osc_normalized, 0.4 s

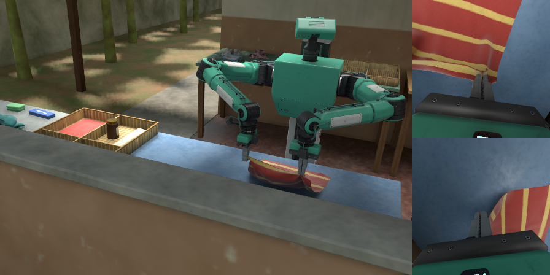R 674 -118 137, 0 0 -100, -100 5 0, 2. L 687 120 140, 0 0 -100, 5 100 0, 3. Base. Camera 2111 305 903, -84 -35 -41, -40 92 2

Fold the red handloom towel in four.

[0.002, -0.001, -0.001, 0.000, 0.000, 0.000, 0.94, 0.011, -0.006, -0.001, 0.000, 0.000, 0.000, 0.94, 0.000, 0.000, 0.000]
